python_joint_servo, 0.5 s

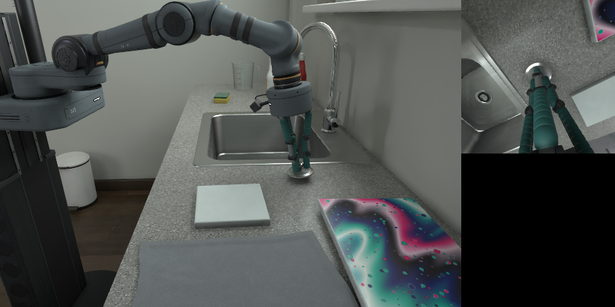R joints 10 -5 68 41 -20 71 -48, 781 -81 950, 19 -2 -98, 39 -92 10, 19. Torso joints 826. Base. Camera 713 -845 1300, -13 91 -39, 99 13 -2
arm.servo_j([0.181, -0.092, 1.180, 0.713, -0.348, 1.236, -0.835])
arm.gripper.move(0.019)
torso.move(0.826)
base.move(0.000, 0.000, 0.000)

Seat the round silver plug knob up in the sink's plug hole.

arm.servo_j([0.162, -0.115, 1.085, 0.769, -0.374, 1.294, -0.840])
arm.gripper.move(0.001)
